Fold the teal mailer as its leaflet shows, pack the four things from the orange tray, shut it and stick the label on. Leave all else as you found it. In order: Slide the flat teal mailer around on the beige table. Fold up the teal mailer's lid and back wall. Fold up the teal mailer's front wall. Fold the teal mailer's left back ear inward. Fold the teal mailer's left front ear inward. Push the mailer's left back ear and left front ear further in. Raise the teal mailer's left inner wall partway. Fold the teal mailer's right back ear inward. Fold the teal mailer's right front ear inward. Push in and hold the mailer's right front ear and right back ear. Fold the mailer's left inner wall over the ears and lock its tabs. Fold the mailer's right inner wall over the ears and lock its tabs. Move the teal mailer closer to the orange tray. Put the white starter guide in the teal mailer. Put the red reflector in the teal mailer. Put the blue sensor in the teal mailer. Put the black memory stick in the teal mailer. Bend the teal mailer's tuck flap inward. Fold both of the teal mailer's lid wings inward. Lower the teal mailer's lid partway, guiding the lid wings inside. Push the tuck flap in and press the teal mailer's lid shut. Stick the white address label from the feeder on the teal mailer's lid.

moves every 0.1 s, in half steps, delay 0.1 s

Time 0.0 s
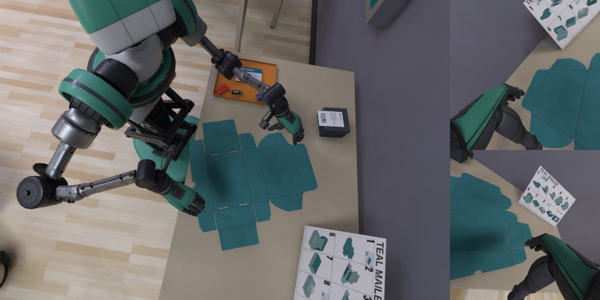C570 R482705278499600500588501453096t515488623i521606624m504606625r487607622l472604602e378676279 L575708341500600500411499547096t515512623i521394624m504394625r487393622l472396602e519701418

hold
R500492500 L500492500
R500478500e504506507 L500476500e490482493
R499460501499500499500e506498511 L500458500499500499500e481464490
R499444501e507484513 L499442501e479448491
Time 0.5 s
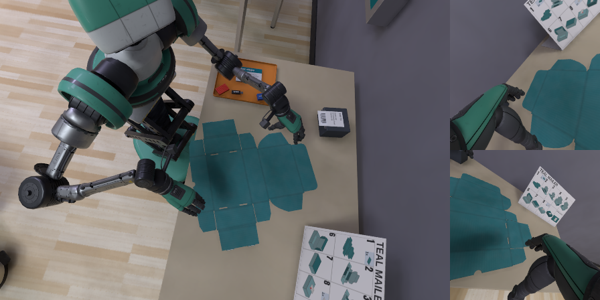C570 R482701278500600500588500453096t515488623i521606624m504606625r487607622l472604602e379676280 L575703340500600500412500547096t515512623i521394624m504394625r487393622l472396602e518698416

R496442501e507472507 L497440503e484446490
R500446500e509470505 L499446501e487446490
R503454500e506468506 L501456499e486450495
R503458500e504466507 L501460499e486452495
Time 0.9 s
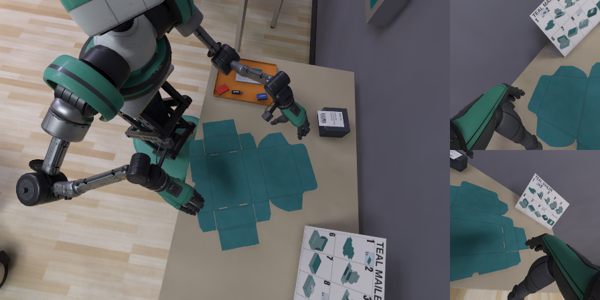C570 R482690278500600499588500453096t515488623i521606624m504606625r487607622l472604602e380670281 L575692341500600500412500547096t515512623i521394624m504394625r487393622l472396602e515687415

R500458500e504468507 L500458500e486452495
R499464501e502472510 L499466501e483456495
R500478500e502482513 L500482500e483466495
R500494500501500501500e502496510 L500496500501500501500e487484496
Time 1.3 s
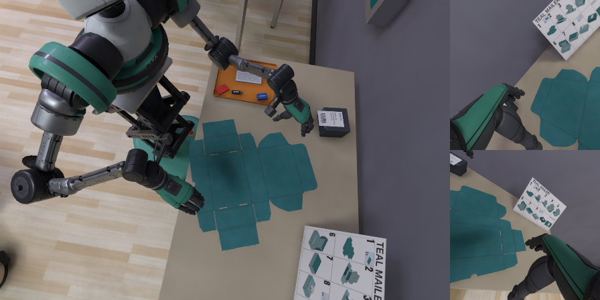C570 R482683279500600499588500453096t515488623i521606624m504606625r487607622l472604602e381665283 L575685340500600500412500547096t515512623i521394624m504394625r487393622l472396602e512678414

hold
hold
L501498499
hold
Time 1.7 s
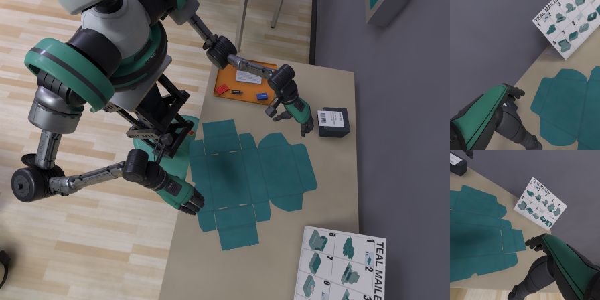C570 R482683278499600500588501453096t515488623i521606624m504606625r487607622l472604602e381665283 L575686340499600501412499547096t515512623i521394624m504394625r487393622l472396602e511678413

hold
B499497502
B497491505
B495485509
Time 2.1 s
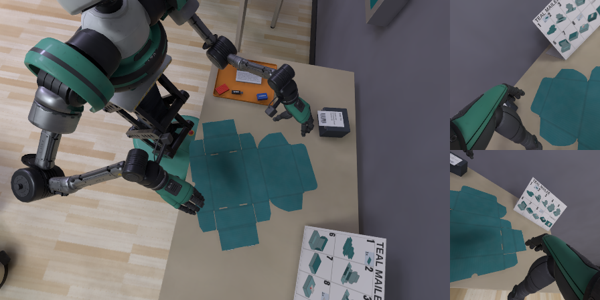C570 R482683278499600500588501453096t515488623i521606624m504606625r487607622l472604602e381665282 L575686341499600500411499546096t515512623i521394624m504394625r487393622l472396602e510678413

B493479512
R496500496 B491472516
B490466519
B489462522
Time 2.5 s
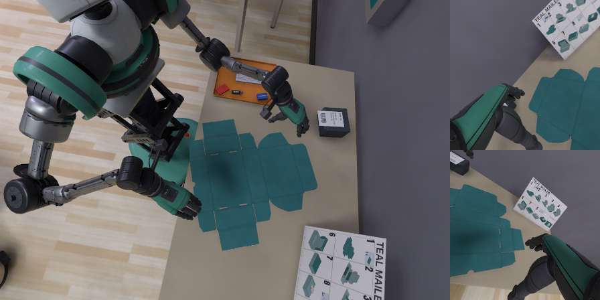C570 R478683271499600500591501458096t515488623i521606624m504606625r487607622l472604602e378665272 L567686338499600500409499542096t515512623i521394624m504394625r487393622l472396602e501678408

B487458524
B486454527
B485451528
B485449529
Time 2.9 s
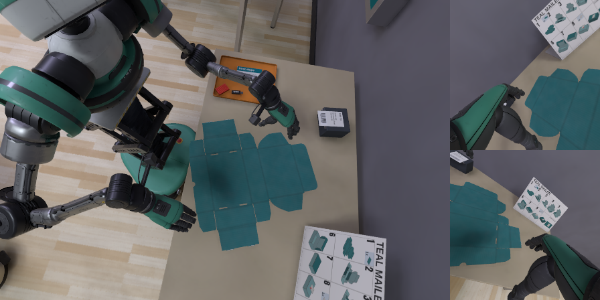C570 R474683263499600500593501464096t515488623i521606624m504606625r487607622l472604602e373665255 L559686336499600500407499536096t515512623i521394624m504394625r487393622l472396602e487678400

B484448530
B485448531
B485449530
B486450528
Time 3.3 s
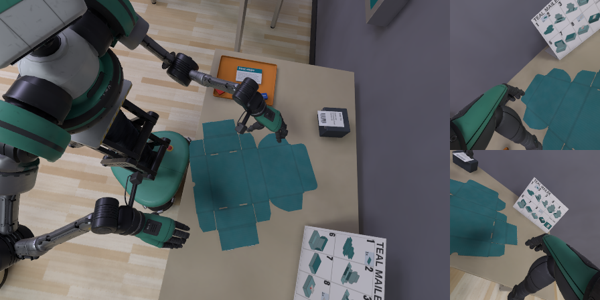C570 R469683250499600500596501472096t515488623i521606624m504606625r487607622l472604602e370665235 L547686330499600500404499527096t515512623i521394624m504394625r487393622l472396602e471678389

B486453527
B487456525
B488461523
B489465520
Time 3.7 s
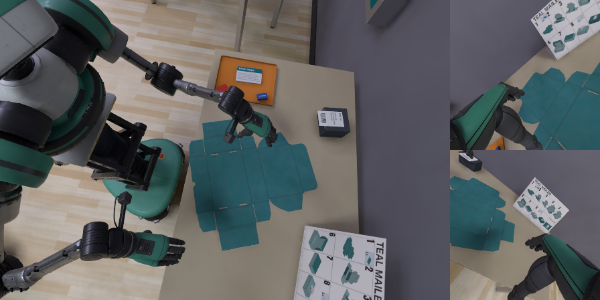C570 R466683241499600500598501478096t515488623i521606624m504606625r487607622l472604602e368665218 L539686326499600501402499521096t515512623i521394624m504394625r487393622l472396602e458678379

B491471517
B493476513
B495483510
B496490506
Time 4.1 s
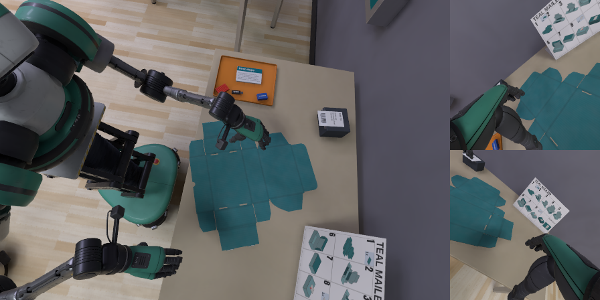C570 R465683234499600500598501483096t515488623i521606624m504606625r487607622l472604602e368665208 L534686322499600501401499517096t515512623i521394624m504394625r487393622l472396602e451678372

hold
hold
hold
hold
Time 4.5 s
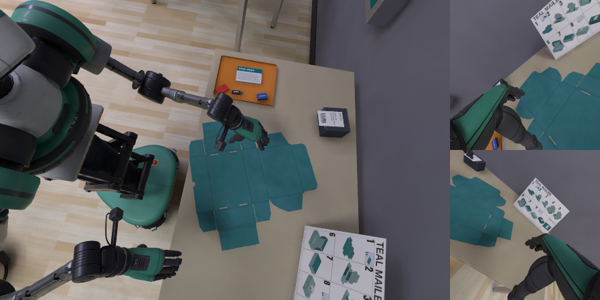C570 R465683235499600500598501483096t515488623i521606624m504606625r487607622l472604602e368665207 L534686323499600500401499517096t515512623i521394624m504394625r487393622l472396602e450678372

hold
L499498499
hold
hold
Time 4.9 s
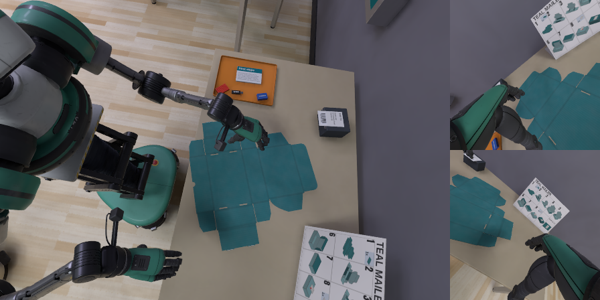C570 R465683234499600500598501483096t515488623i521606624m504606625r487607622l472604602e368665207 L534686323499600500401499517096t515512623i521394624m504394625r487393622l472396602e450678372

hold
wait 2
Lt509495502i500496498m500499500
Lt540471500i501488494m500489498r500496499l500499499
Lt559440485i504472483m500473493r498485494l497496497
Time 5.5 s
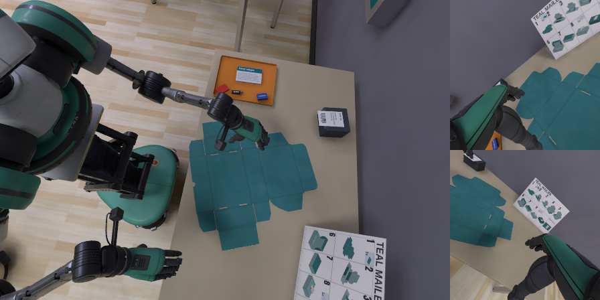C570 R465683235499600500598501483096t515488623i521606624m504606625r487607622l472604602e368665207 L534686323499600500401499517096t520510624i521394624m504393625r487393622l472396602e450678372

Lt549415465i505464474m500465486r497476489l493488491
Lt507411452i505471476m500470483r496473484l489482485
Lt483438464i503486486r497482487l491484485
Li501496495m500490491r498490491l494490489
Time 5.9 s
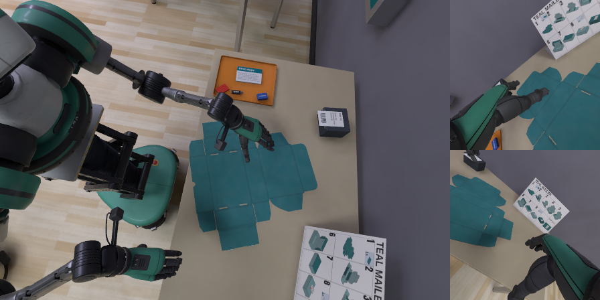C570 R465683235499600500598501483096t515488623i521606624m504606625r487607622l472604602e368665207 L534686323499600500401499517042t576415584i526359601m504356610r484366608l464383592e450678372

Lt487491496i500497496m500494495r499493493l498497496
Lt494496499i500497496m501496496r499494493l499498497
Rt509505502i500504498m500501500 Lm501498498
Rt540529500i501512494m500511498r500505499l500501499 Lt498499500l500500499
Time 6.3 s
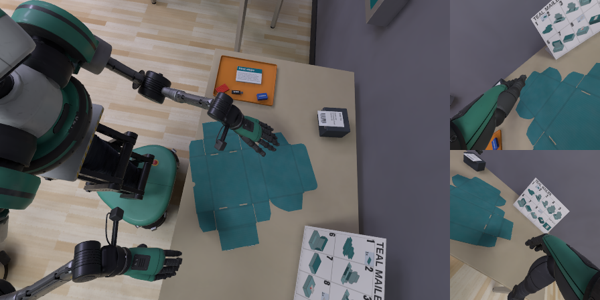C570 R465683235499600500598501483096t515488623i521606624m504606625r487607622l472604602e368665207 L534686323499600500401499517028t557397575i526359601m504348603r482357599l460377586e450678372

Rt559560485i504528483m500527493r498515494l497504497 Lt496499500m500499499
Rt549585465i505536474m500535486r497524488l493512491 Lt496498500
Rt507589452i505529476m501530483r496526484l489518485 Lt499500500
Rt483562464i503514486l491516485 Lt502501500
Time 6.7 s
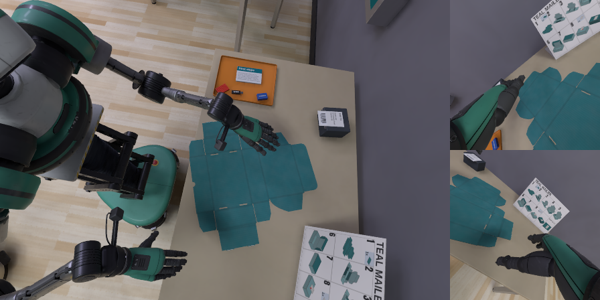C570 R465683235499600500598501483053t580572593i526639603m504641613r485630611l466614596e368665207 L534686323499600500401499517027t553395575i526359601m505347602r482355597l460378585e450678372

Ri501504495m500510491r498510492l494510488
Rt487509496i500503496m500506495r499509491l498503496
R500500500t494504499i500503496m500504496l499502497 Lt501500500
R518514501500496500500m500502497 L493512513500498500500e495508523
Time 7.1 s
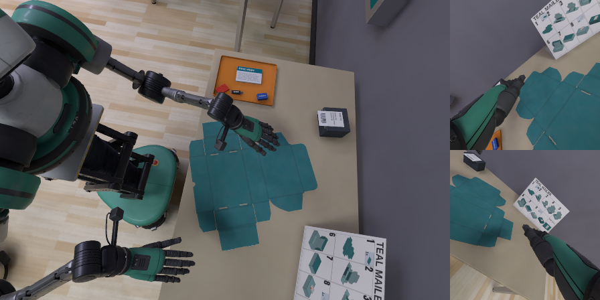C570 R465683235499600500598501483029t558602575i526640601m504652604r483642600l461621588e368665207 L534686323499600500401499517028t555396575i526359601m505347602r482355597l460378585e450678372

R545532505500490497500t498501500 L484530529500496497500e490516554
R574550510500486494500t499500500m500501499 L475552549500494494500e473530571
R591562512501482493500t499500500 L470564557500494494500
R602570512501480493500t501500499e567544528 L466570564499492496500
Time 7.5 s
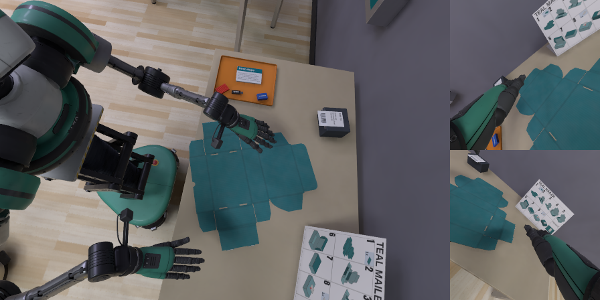C570 R475691236501600500599499489028t555604575i526641601m504653602r483645597l461621588e376666208 L531693329502600501401502513028t556396575i526359601m505347602r482355597l460378585e445683384

R605574512501478490500t501500500 L463572567499490496500
R605574512501478490500 L463574570498490493500
R603574511501478490500t499500500 L462574569498492493500
R605572512500478492500 L463574570500492494500
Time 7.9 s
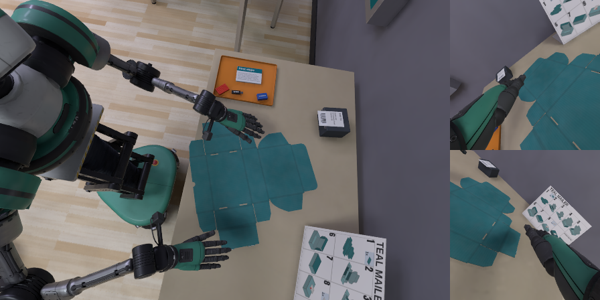C570 R498707238505600502600495506028t556604575i526641601m504653602r483645597l461621588e391675215 L523709345507600500401507507028t556396575i526359601m505347602r482355597l460378585e431691396

R605572512498478490500 L465574569500490494500
R606574511500480489500 L465574569500490494500
R605576512501480490500 L465574566500492494500
R598578511500480492500 L469578559500492494500
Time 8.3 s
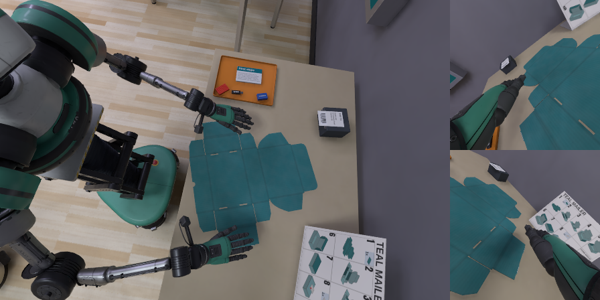C570 R517720240509600503598491519028t555604574i526641601m504653602r483645597l461621588e408678226 L516722357511599500401511501028t556396575i526359601m505347602r482355597l460378585e416694406

R587582511500482492500 L475582546
R560582507500488492500 L485574527500496497500
R533574504 L493560513
R511550500 L497538503
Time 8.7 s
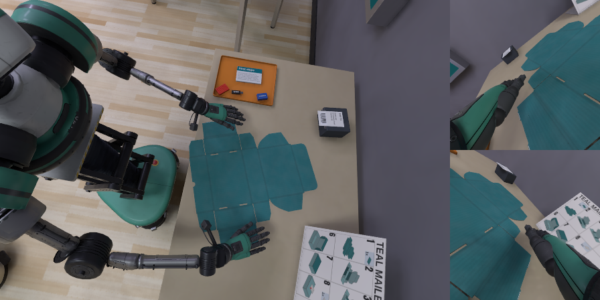C570 R532738242512599505595487530028t555604574i526641601m504653602r483645597l461621588e422676238 L512739365514599500401514498028t556396575i526359601m505347602r482355597l460378585e408695409

R503522500
hold
hold
hold
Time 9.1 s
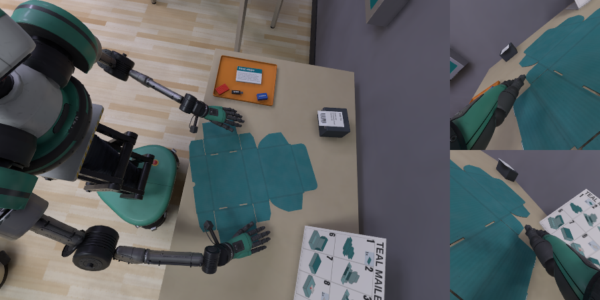C570 R532741242513599504594486530028t555604574i526641601m504653602r483645597l461621588e423676239 L512741365514599501401514498028t556396575i526359601m505347602r482355597l460378585e407695408

R497522500496504496500 L501514501e503498503
R494542497493508490500 L500528503e501500501
R492548500491508489500 L500534503
R494538500491508492500 L499528501
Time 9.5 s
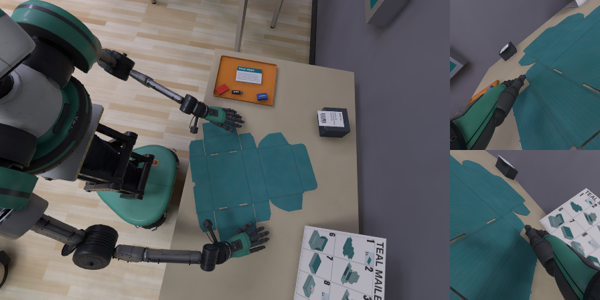C570 R532746241517598501595483527028t555604574i526641601m504653602r483645597l461621588e421679240 L512744365514599501401514498028t556396575i526359601m505347602r482355597l460378585e407695408

R493530502493506493500 L499522499
R487526499497504497500 L497520500
R473516496506496506500 L497520500
R455506495513492515500 L497518500
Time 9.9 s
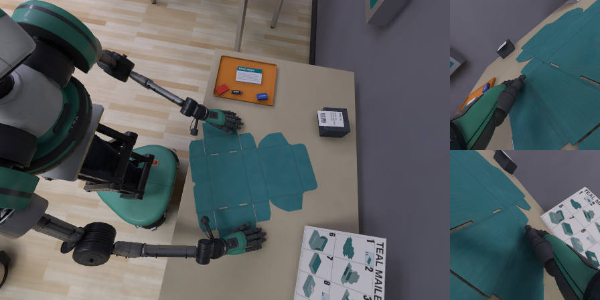C570 R530752241521598497595481524029t555604574i526641600m504653602r483645597l461621588e419681241 L512749366514599501401514498028t556396575i526359601m505347602r482355597l460378585e407696407

R428504497512498514500 L493516499
R407504505506508508500i501501498 L486512497
R394506509501514504500i501501497 L477508500499504501500i501498497
R393504511500516503500m500498503 L468506505500508503500i501499498
